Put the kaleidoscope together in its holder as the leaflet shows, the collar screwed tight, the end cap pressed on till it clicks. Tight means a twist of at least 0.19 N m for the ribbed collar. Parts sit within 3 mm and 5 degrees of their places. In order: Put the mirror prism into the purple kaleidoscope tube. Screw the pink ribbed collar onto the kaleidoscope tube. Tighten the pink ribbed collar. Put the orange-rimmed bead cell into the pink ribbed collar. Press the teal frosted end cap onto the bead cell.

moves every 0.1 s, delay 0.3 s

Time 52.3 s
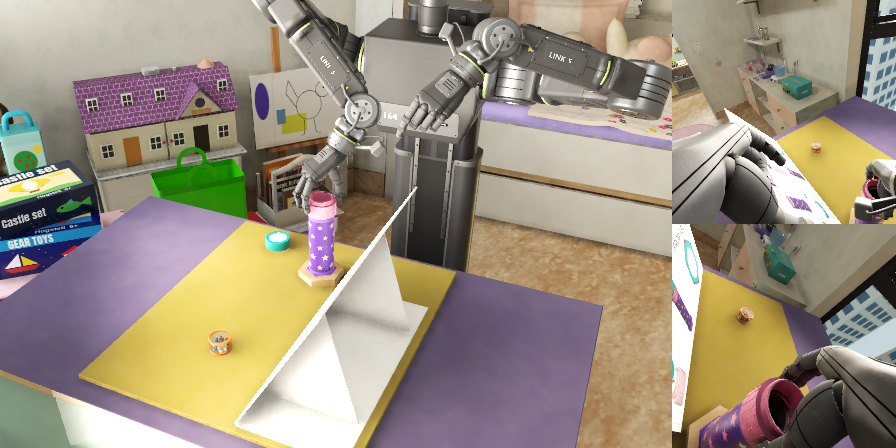C531 R492665553500600500419500442060t513502605i521574605m505575605r492535548l482534543e466573605 L532614533459587529557499582037t512495604i513426605m505463562r491466555l481467549e634602547

R497499501498427500500r500500503e436554550
R498499502498429500500r500500502
R499499501498431499500r500500502e474524531
R499499500498435499500l501500501e482525519
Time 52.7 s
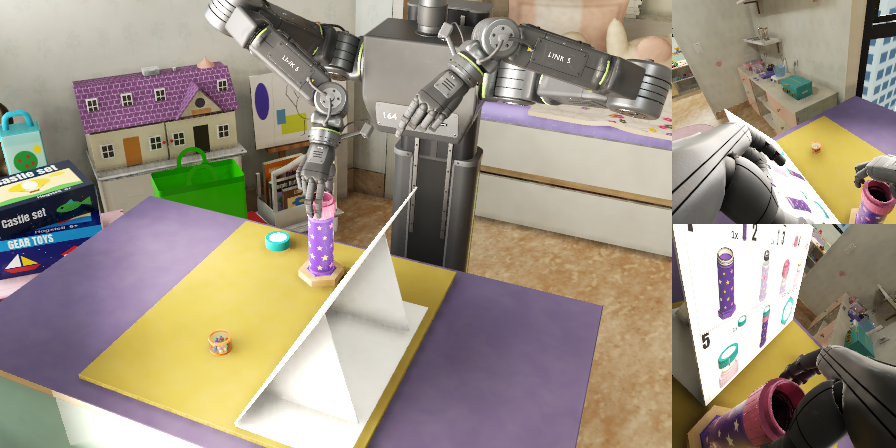C531 R492665553501600502476502403066t513500605i520579605m505578605r492533552l482533548e446584615 L531614533459587529557499582037t512495604i513426605m505463562r491466555l481467549e634603547

R499498498498438498500r500501502e483541508
R499498498498438498500
R499498499499433498500
R501498501500429497500
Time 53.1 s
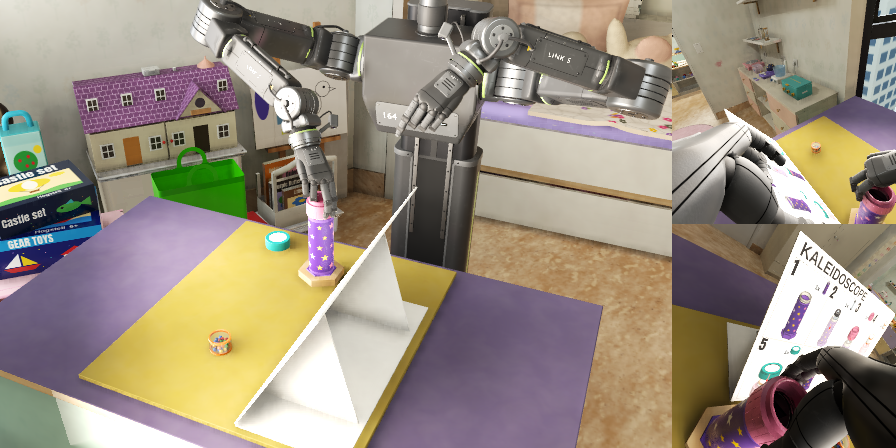C531 R492666554498600502548503413066t513500605i520578605m505578605r492533554l482533550e435594626 L532614534459587529557499582037t512495604i513426605m505463562r491466555l481467549e634603547

R502498501500426497500e513530460
R503498502500429497500e520519455
R503498501500438497500e523505458
R503498501501454498500e522497465
